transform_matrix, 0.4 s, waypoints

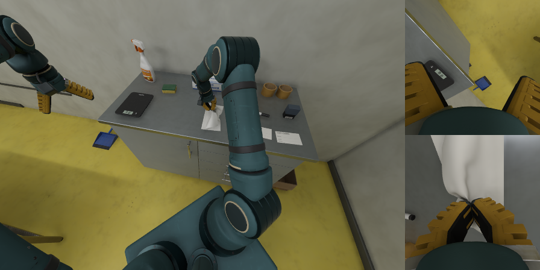R 551 -400 68, -20 -21 -96, 65 70 -29, 0. L 614 142 297, 0 0 -100, 0 100 0, 87. Camera 72 -39 606, 50 -32 -80, -54 -84 0
right matrix: -0.729 0.654 -0.200 0.551 0.684 0.698 -0.213 -0.400 0.000 -0.293 -0.956 0.068; gripper: 0.000
left matrix: -1.000 0.000 0.001 0.614 0.000 1.000 0.000 0.142 -0.001 0.000 -1.000 0.297; gripper: 0.087

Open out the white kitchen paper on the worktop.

right matrix: -0.728 0.481 -0.488 0.588 0.686 0.510 -0.519 -0.361 -0.001 -0.713 -0.701 0.072
left matrix: -1.000 0.000 0.000 0.614 0.000 1.000 0.000 0.142 0.000 0.000 -1.000 0.297
